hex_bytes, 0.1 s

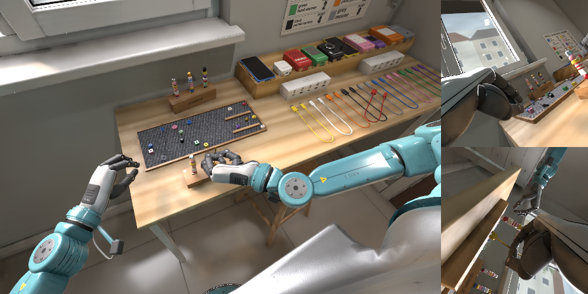R -18 449 320, -38 23 90, -92 -11 -37, 0, tips 18 39 106, 20 51 108, 6 44 64. L -223 468 280, 32 59 74, 0 79 -62, 2, tips 15 -38 124, 21 -55 125, 4 -56 125. Base. Camera 523, 0 80 60, 100 0 0

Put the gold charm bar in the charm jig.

8118037F7800800800FFF800800800800800800800800800800800800800800800F9B800800800800800800800800800800800800
